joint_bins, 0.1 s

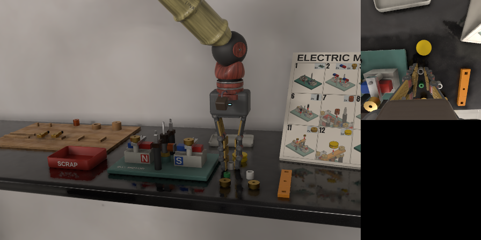R joints 60 56 24 52 0 47 -44, 408 -650 22, 0 0 -100, -28 -96 0, 17. Torso joints 397. Camera -516 -565 376, 97 4 -26, 3 -100 -5

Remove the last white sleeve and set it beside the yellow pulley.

128 128 128 128 128 128 128 57 128
